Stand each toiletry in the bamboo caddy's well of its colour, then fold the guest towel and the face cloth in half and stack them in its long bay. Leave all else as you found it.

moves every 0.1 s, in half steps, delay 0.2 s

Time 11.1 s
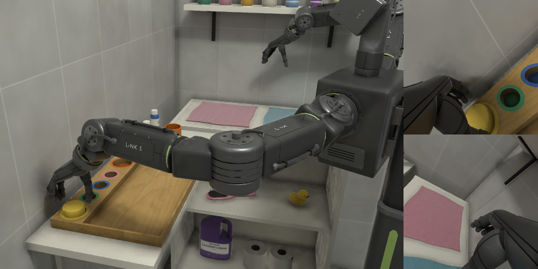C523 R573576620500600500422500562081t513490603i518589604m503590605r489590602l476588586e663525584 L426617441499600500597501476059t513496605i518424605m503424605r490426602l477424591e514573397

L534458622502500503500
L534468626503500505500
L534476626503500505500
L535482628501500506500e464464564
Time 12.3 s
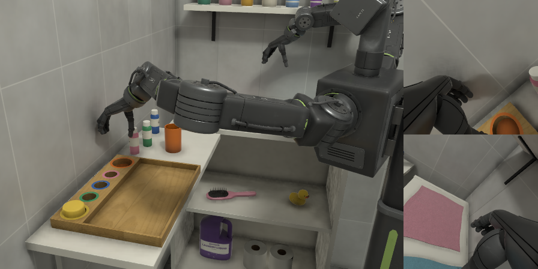C523 R573577621500600500422500562081t513490603i518589604m503590605r489590602l476588586e663525584 L440603504491600502597509476061t513498605i518424605m503424605r490424602l477422591e498557427

L533498627503500505500
L534500629501500506500
L535500628501500506500e509496623
L535500628501500506500e517500625
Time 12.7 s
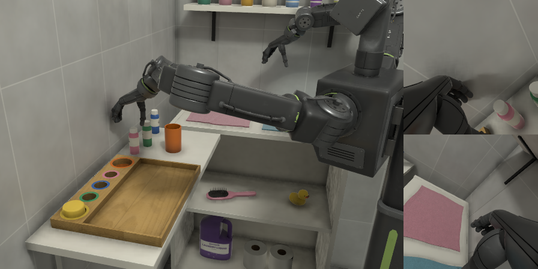C523 R573577621500600500422500562081t513490603i518589604m503590605r489590602l476588586e663525584 L445603526489599503597511476061t513498605i518424605m503424605r490424602l477422591e495554446

L534500626504500507500e525504623
L534502626e532514623
L533502625503502505500e541520625
L530504620e549526624
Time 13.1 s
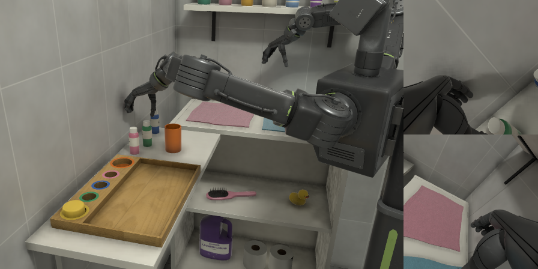C523 R573577621500600500422500562081t513490603i518589604m503590605r489590602l476588586e663525584 L450603549486599503596514477061t513498605i518424605m503424605r490424602l477422591e497554468

L528506609502500503500
L521510581
L514512550
L505508520
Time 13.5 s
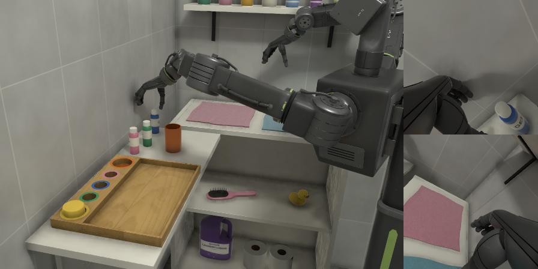C523 R573577621500600500422500562081t513490603i518589604m503590605r489590602l476588586e663525584 L455604570485599504596516476061t513498605i518424605m503424605r490424602l477422591e504558489

hold
hold
hold
hold
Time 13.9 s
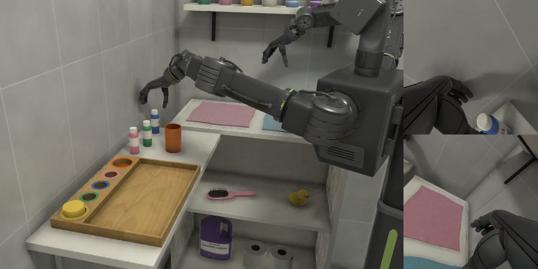C523 R573577621500600500422500562081t513490603i518589604m503590605r489590602l476588586e663525584 L457606577484599504596516477061t513498605i518424605m503424605r490424602l477422591e508561496

hold
hold
L499498494
L498498492
hold
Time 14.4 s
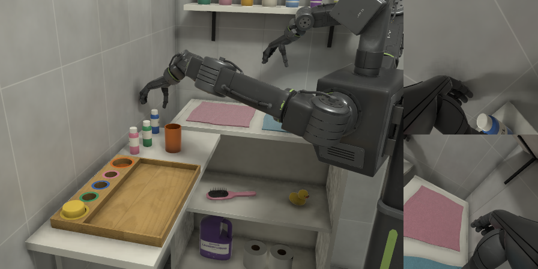C523 R573577621500600500422500562081t513490603i518589604m503590605r489590602l476588586e663525584 L457606577484599504596517477061t513498605i518424605m503424605r490424602l477422591e508561496

hold
hold
L501512497t500499500i500501500m500501500r500501500l500501500
L501528497t500494500i500507500m500507500r500506500l500506501
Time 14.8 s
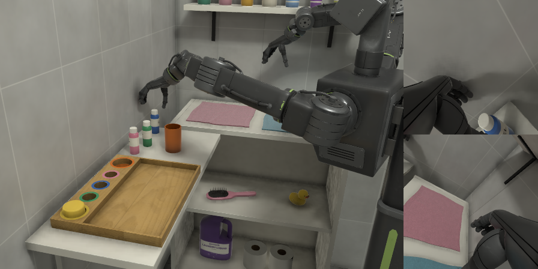C523 R573577621500600500422500562081t513490603i518589604m503590605r489590602l476588586e663525584 L457606577484599504596517477061t513498605i518424605m503424605r490424602l477422591e508561496

L502554496t500488500i500512500m500512500r500512500l500511501
L503572498t500489500i500512500m500512500r500512500l500514500
L502570496t500489500i500512500m500512500r500512500l500512500
L502554499t500490500i500512500m500512500r500512500l500512500
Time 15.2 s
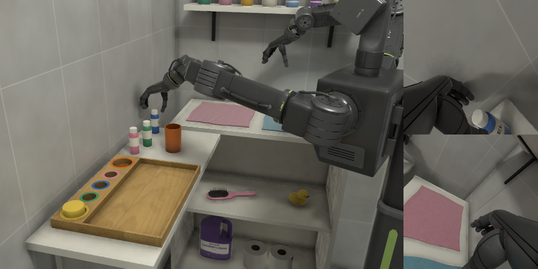C523 R573577621500600500422500562081t513490603i518589604m503590605r489590602l476588586e663525584 L457612577484599504596517477045t513490605i518433605m503433605r490432602l477431592e508563496

L501530497t500490500i500511500m500510500r500511500l500505500
Lt500498500i500503500m500503500r500506500l500505500
Lt501493498i499503499m501501499r500503500
Lt501484495i499508497m501504497
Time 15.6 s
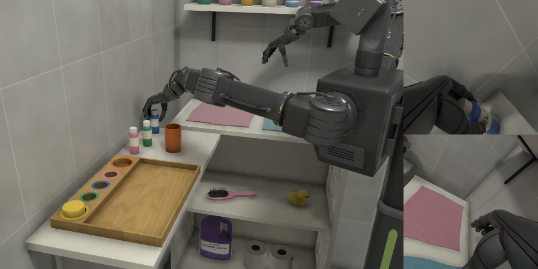C523 R573577621500600500422500562081t513490603i518589604m503590605r489590602l476588586e663525584 L457620577484599504596517477027t513482605i518443606m503443606r490446602l477443592e508568497

Lt502477493i499512496m500506497
Lt502479494
Lt502479494i499514496m500508498r500502500l500502500
L500498496
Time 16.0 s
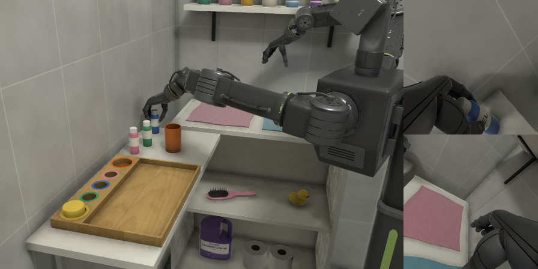C523 R573577621500600500422500562081t513490603i518589604m503590605r489590602l476588586e663525584 L457620577484599504596517477025t513480604i518443605m503442605r490448602l476446592e508569497

L500484496
L499464494e503476501
L498430485
L496402470
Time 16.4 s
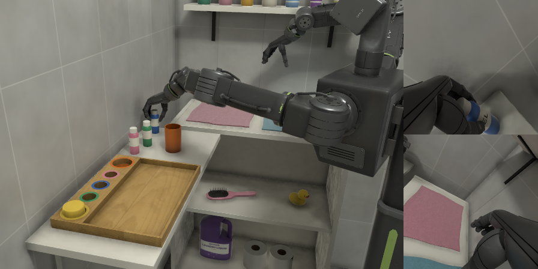C523 R573577621500600500422500562081t513490603i518589604m503590605r489590602l476588586e663525584 L457619577484599504596517477025t513481604i517443605m503443605r490450602l476448592e508568496

L491392442
L483398417
L475416393
L472434379e463452385
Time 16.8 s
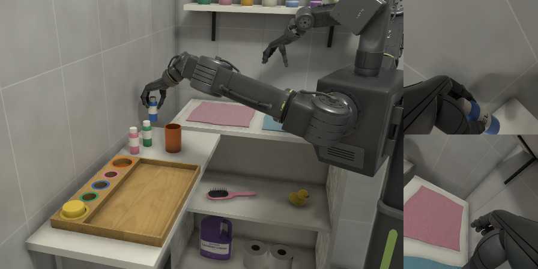C523 R573577621500600500422500562081t513490603i518589604m503590605r489590602l476588586e663525584 L456606573483599504596517477025t513481604i517443605m503443605r490450602l476448592e505559491

L470452369
L469464364
L470474362
L470482362e486496373
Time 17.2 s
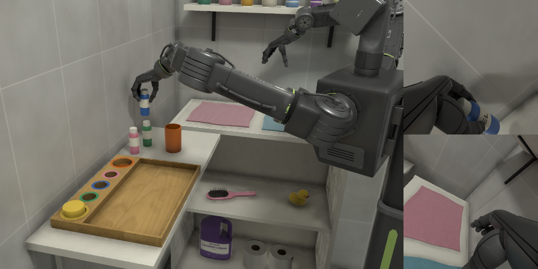C523 R573577621500600499422500562081t513490603i518589604m503590605r489590602l476588586e663525584 L451593551483598505596518477025t513481604i517443605m503443605r490450602l476448592e499551472

L469490360e494502375
L467494361t501478493i500513496e501510378
L467498361e507520379
L467502361e512526385
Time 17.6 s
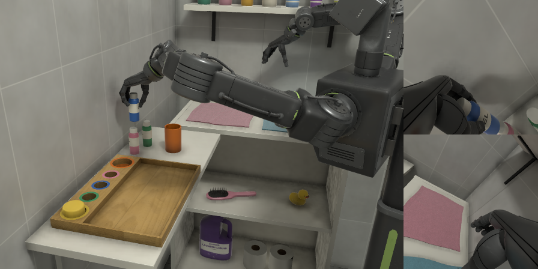C523 R573577621500600500422500562081t513490603i518589604m503590605r489590602l476588586e663525584 L446590528483598505596518477025t513481604i517443605m503443605r490450602l476448592e496549449

L469506360e519532388
L470510362e525538394
L471516363e530544398
L470522366e533544408
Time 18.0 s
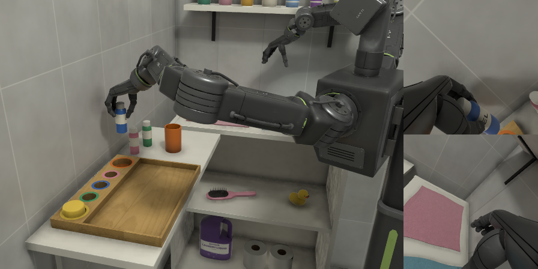C523 R573577621500600500422500562081t513490603i518589604m503590605r489590602l476588586e663525584 L440591504483598505596517477025t513481604i518443605m503443605r490450602l476448592e498553428

L470532369
L472546377
L477566397
L483582422
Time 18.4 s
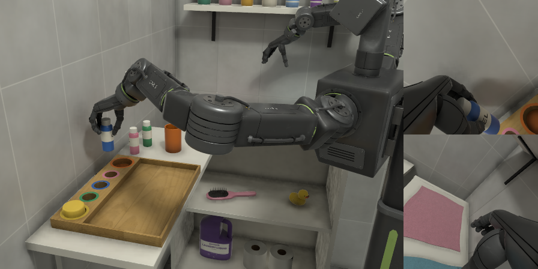C523 R573577621500600500422500562081t513490603i518589604m503590605r489590602l476588586e663525584 L435595481484599505596517476025t513481604i518443605m503443605r490450602l476448592e504561411

L491578454
L498560478
L502532496
hold
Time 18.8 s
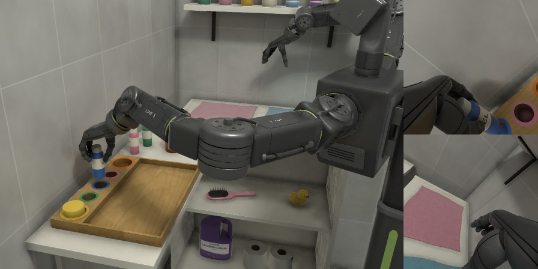C523 R573576620500600500422500562081t513490603i518589604m503590605r489590602l476588586e663525584 L432609469484599504596517476025t513481604i518443605m503443605r490450602l476448592e509569402

hold
hold
L502498499t500479494m501508497
hold
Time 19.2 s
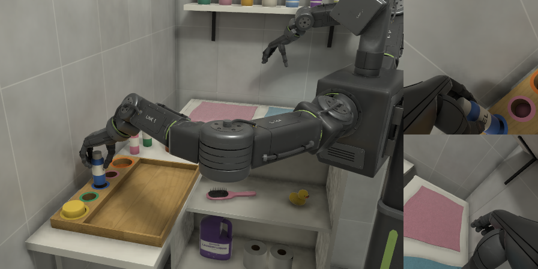C523 R573577621500600500422500562081t513490603i518589604m503590605r489590602l476588586e663525584 L432612468484599504596517477025t513481604i518443605m503443605r490450602l476448592e510570402

hold
L504498500
L505498501
hold
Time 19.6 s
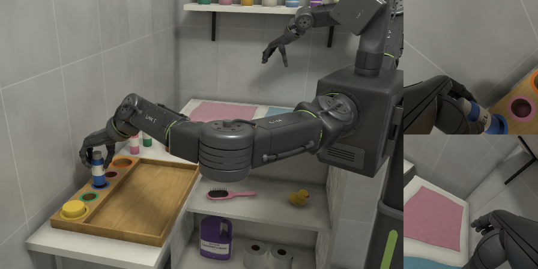C523 R573577621500600500422500562081t513490603i518589604m503590605r489590602l476588586e663525584 L432612468484599504596517477025t512481604i518443605m503443605r490450602l476448592e510570402

hold
hold
Lt503478494
L501502502
L501506502
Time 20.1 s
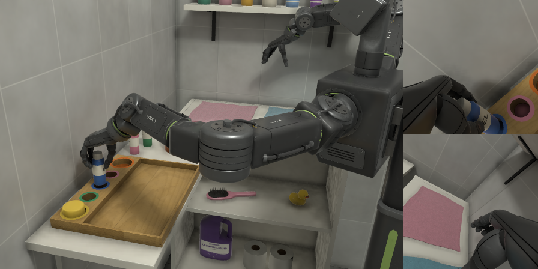C523 R573577621500600500422500562081t513490603i518589604m503590605r489590602l476588586e663525584 L433612469484599504596517477025t512481604i518443605m503443605r490450602l476448592e510570402

L501510502
L500512500
L502512499
L502512499
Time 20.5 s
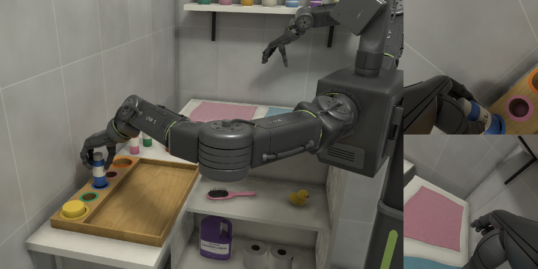C523 R573577621500600500422500562081t513490603i518589604m503590605r489590602l476588586e663525584 L433613469484599504596517477025t513481604i518443605m503443605r490450602l476448592e509570402

L503512501
L503512501
L502512499
L502512499
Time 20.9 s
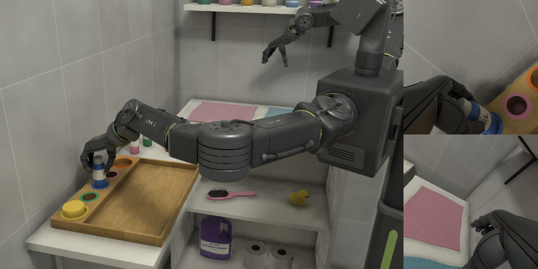C523 R573577621500600500422500562081t513490603i518589604m503590605r489590602l476588586e663525584 L432616469484599504596517477025t513481604i518443605m503443605r490450602l476448592e509570402

L502512499
L502510499
L502506499
hold
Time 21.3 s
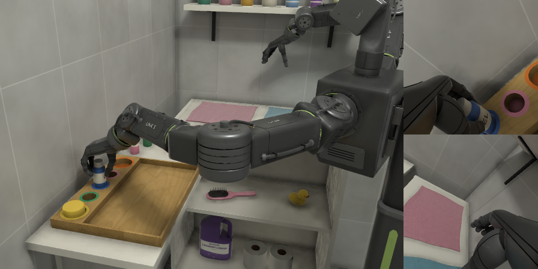C523 R573577621500600500422500562081t513490603i518589604m503590605r489590602l476588586e663525584 L432618469484599504596517477025t513481604i518443605m503443605r490450602l476448592e509571402

hold
L502502499
hold
Lt501484496i499510498m500506498
Lt500494499i500503499m500502499
L502500499t500501500i500499500m500499500r500499500l500499500
L502498499t500502500r500498500l500498500
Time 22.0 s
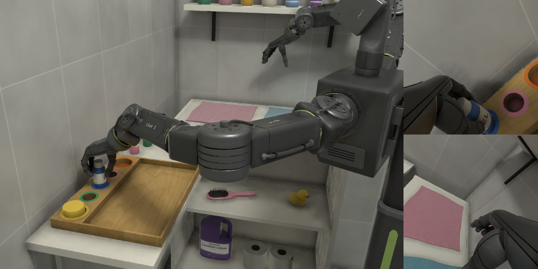C523 R573577621500600500422500562081t513490603i518589604m503590605r489590602l476588586e663525584 L432618469484599504596517477025t513481604i518443606m503443605r490450602l476448592e509571402

L502494499t500502500i500499500m500499500r500497500l500497500
L502484499500496500500t500502500i500498500m500498500r500497500l500497500
L503468501499492498500t500505500i500494500m500494500r500493500l500493500
L506442513500482496500t500509500i500490500m500490500r500483500l500487500
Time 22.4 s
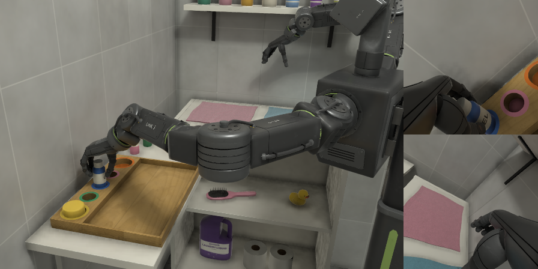C523 R573577621500600500422500562081t513490603i518589604m503590605r489590602l476588586e663525584 L432618469484599504596517477030t513483605i518441606m503441605r490447602l476445592e509571402

L508424533501472495500t500512500i500486500m500486500l499481500e478460537
L513426560500464493500r500488500l501487500
L517442583500458493500r500491499
L524466605499458491500l501497499
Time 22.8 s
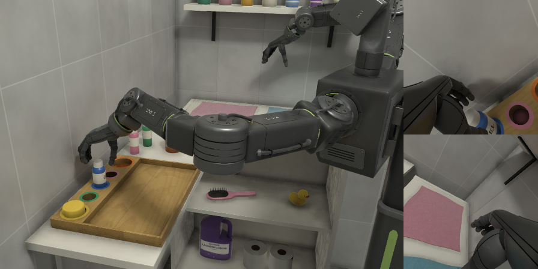C523 R573576620500600500422500562081t513490603i518589604m503590605r489590602l476588586e663525584 L433609472486599503598514488052t513493605i518428606m503428606r489432603l475428592e507568405

L526482620502460492500e455442630
L528494628502462492500r500499500e467430646
L526496629502462492500e481426659
L527496626500460493500e496430671
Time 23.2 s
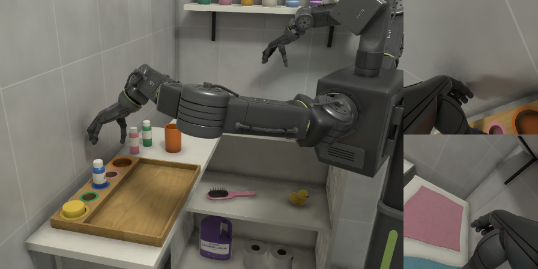C523 R573577621500600500422500562081t513490603i518589604m503590605r489590602l476588586e663525584 L436603490491600501599509513059t513497605i518425606m503425605r489424602l477423591e499559421

L527496622500458493500e507448671
L525498611500458493500e517468667
L523502603502460492500e528482658
L521504593501468495500e534496641
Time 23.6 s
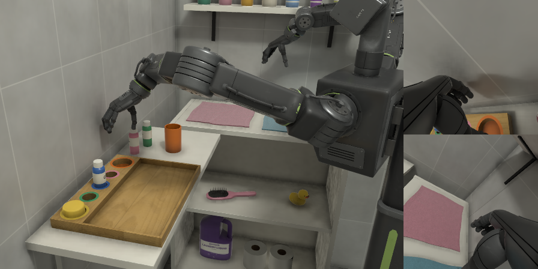C523 R573577621500600500422500562081t513490603i518589604m503590605r489590602l476588586e663525584 L440603512496600500593504536059t513497605i518425606m503425605r489424602l477423591e497547449

L520506584502480496500e532506619
L515510563e525514583
L510512540
L506510517500500500500
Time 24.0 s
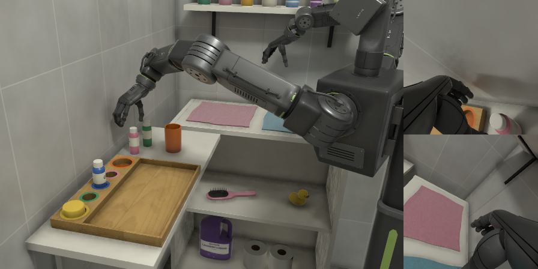C523 R573577621500600500422500562081t513490603i518589604m503590605r489590602l476588586e663525584 L444604528500600500585500552059t513497605i518425606m503425605r489424602l477423591e502545474

L503506505
hold
hold
hold
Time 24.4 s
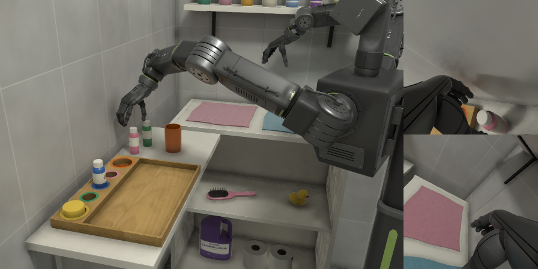C523 R573577621500600500422500562081t513490603i518589604m503590605r489590602l476588586e663525584 L444606532500600500585500553059t513497605i518425606m503425605r489424602l477423591e504546480

hold
hold
L500498496
L499498494
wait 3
L501512497t500497500i500502500m501503500r500503500l500503501
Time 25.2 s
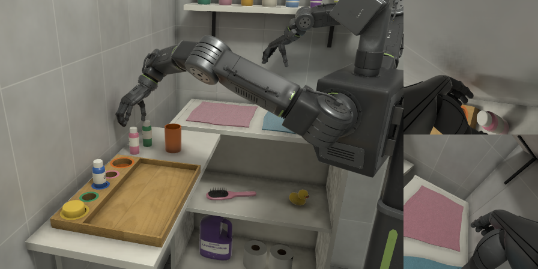C523 R573577621500600500422500562081t513490603i518589604m503590605r489590602l476588586e663525584 L444606532500600500585500553059t513497605i518425606m503425605r489424602l477423591e504546480

L502528499t500492500i500507500m501508500r500509500l500508501
L503556498t500488500i500511500m500512500r500512500l500512501
L502572499t500489500i500511500m500512500r500512500l500511500
L501570497t500489500i500512500m500512500r500512500l500509499
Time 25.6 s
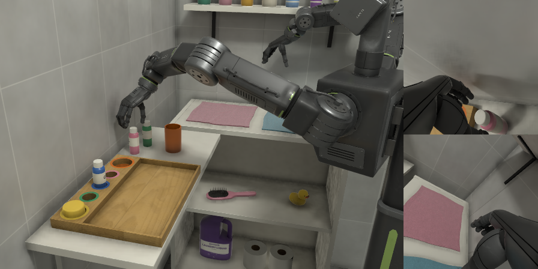C523 R573577621500600500422500562081t513490603i518589604m503590605r489590602l476588586e663525584 L444609532500600500585500553050t513492605i518429606m504430605r489430602l477429592e503547480

L501554497t500490500i500513500m500512500r500512500l500510499
L502530496t500490500i500506500m500506500r500505500l500504500
Lt500497499i500503499m500501499r500505500l500506500
Lt501488497i499506498m500503498
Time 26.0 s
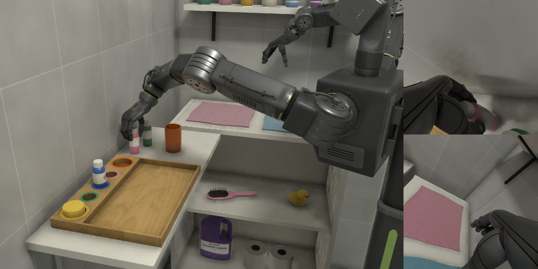C523 R573577621500600500422500562081t513490603i518589604m503590605r489590602l476588586e663525584 L444619532500600500585500553027t513482605i518442606m503442606r489444602l477441592e502553481

L501506497t501481493i499511496m500506497
Lt501478493i499512496m500507498
Lt502478493i499514496m501508498r500501500l500502500
Lr500502500
L501500497
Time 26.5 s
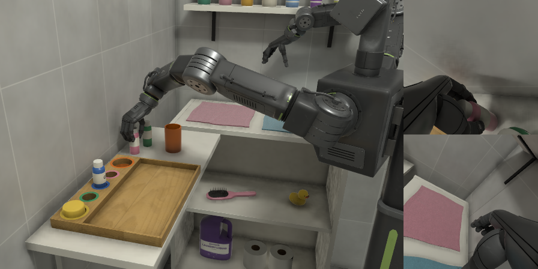C523 R573577621500600500422500562081t513490603i518589604m503590605r489590602l476588586e663525584 L444620532500600500585500553025t513480604i518443605m503443605r489448602l477447592e501554481

L500486496500506500500r500501500
L499470491500512500500
L496450470500522500500t501482495i499512497e497454453
L493440446500532500500t501485497i499510498m500507498
L489448427500540500500t501484496i499511497
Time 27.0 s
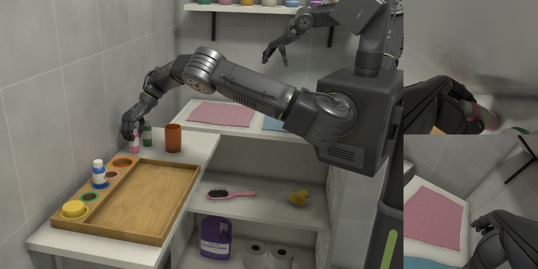C523 R573577621500600500422500562081t513490603i518589604m503590605r489590602l476588586e663525584 L444619532500600500587500550025t513480604i518443605m503443606r489450602l476448592e501552480

L488464418502544499500t501481495i499512497e479478380
L486478411502546499500t501479493i499513496m501508497e475506366
L483486403502546499500t501478493e477530353
L483492394500546500500e486542349
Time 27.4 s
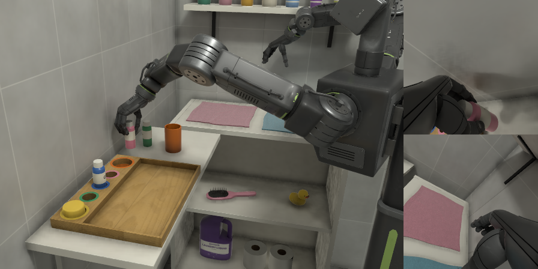C523 R573577621500600500422500562081t513490603i518589604m503590605r489590602l476588586e663525584 L443610522500600500595500531025t513480604i518443606m503443606r489450602l476448592e500544464

L483496391500546500500e495556353
L484500395500546500500e504566364
L485502402500544500500e513562382
L485504409500538500500
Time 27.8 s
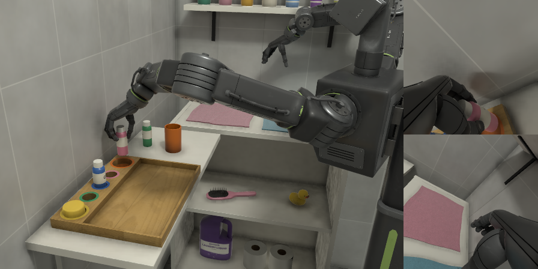C523 R573577621500600500422500562081t513490603i518589604m503590605r489590602l476588586e663525584 L440609505500600500600500503025t512480604i518443606m503443606r489450602l476448592e497550438

L486506419500530500500
L491512438500518500500
L495514456
L498512478
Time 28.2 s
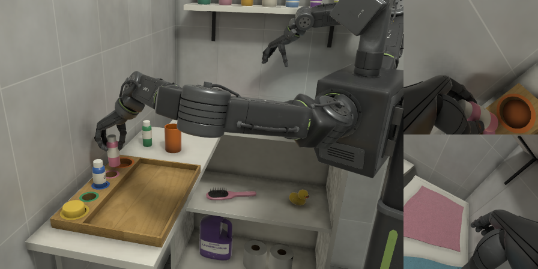C523 R573576621500600500422500562081t513490603i518589604m503590605r489590602l476588586e663525584 L437609490500600500598500482025t512480604i518443606m503443606r489450602l476448592e500559419

hold
hold
hold
hold
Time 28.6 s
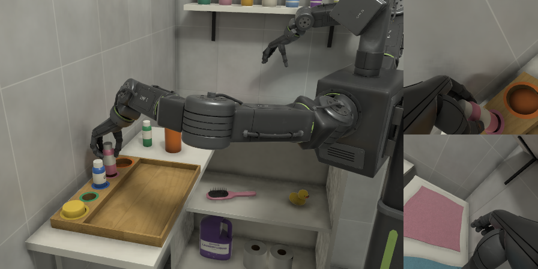C523 R573577621500600500422500562081t513490603i518589604m503590605r489590602l476588586e663525584 L436612483500600500597500476025t512480604i518443606m503443606r489450602l476448592e502561415

hold
hold
L504498502
hold
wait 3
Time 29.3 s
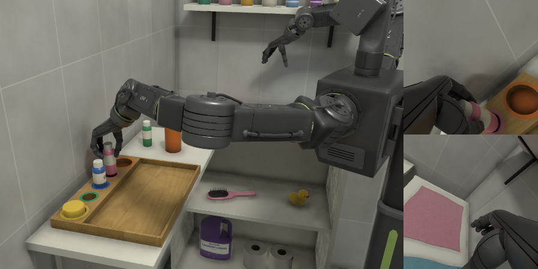C523 R573577621500600500422500562081t513490603i518589604m503590605r489590602l476588586e663525584 L436612483500600500597500476025t512480604i518443606m503443606r489450602l476448592e502561415

hold
L499502498
L499506498
L499510498
L500512500
L500512500
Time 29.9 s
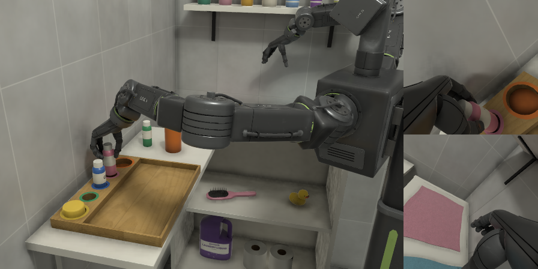C523 R573577621500600500422500562081t513490603i518589604m503590605r489590602l476588586e663525584 L436612483500600500597500476025t512480604i518443606m503443606r489450602l476448592e502562415

L502512499
L502512499
L503512498
L502512499
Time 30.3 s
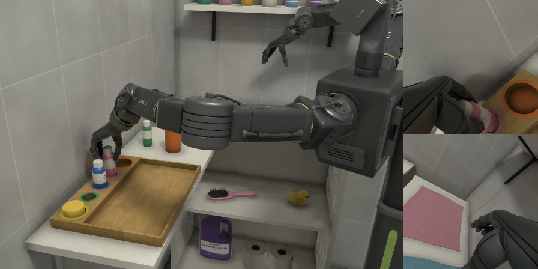C523 R573577621500600500422500562081t513490603i518589604m503590605r489590602l476588586e663525584 L436615483500600500597500476025t512480604i518443606m503443606r489450602l476448592e502562415

L502512499
L502512499t501486496i500510497m501507497
L503510501
hold
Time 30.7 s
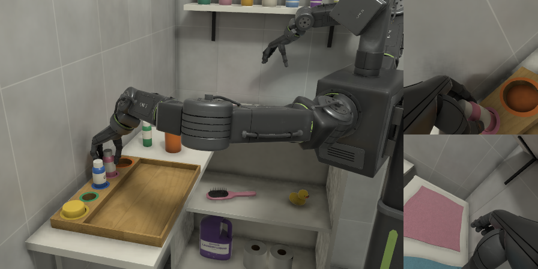C523 R573577621500600500422500562081t513490603i518589604m503590605r489590602l476588586e663525584 L436617483500600500597500476025t512480604i518443606m503443606r489450602l476448592e501563415

Lt501484496i499509498
Lt501482496
Lt501480495i499510497m500507498
Lt502478494i499512497m500508498
Lt501489498i499506499m500504499
L501500497t500501500i500500501m501500500
L501498497i500499500m501499500r500499500l500499500
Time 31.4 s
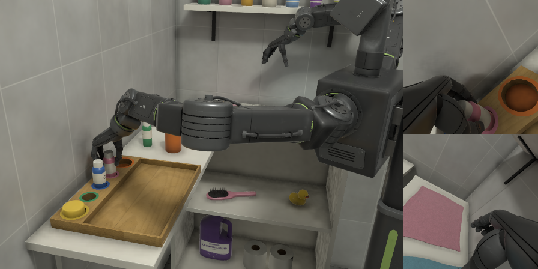C523 R573577621500600500422500562081t513490603i518589604m503590605r489590602l476588586e663525584 L436618484500600500597500476025t512481604i518443606m503443605r489450602l476448592e501563416

Lt500502500i500499500m500498500r500498500l500498500
L502488499t500502499i500498499r500497500l500497500
L502476499t500502500i500497500m500497500r500496500l500496500
L505454501t500507500i500491500m500492500r500491500l499488500
L510432508t501511501i500487500m500487500r500480500l500481500
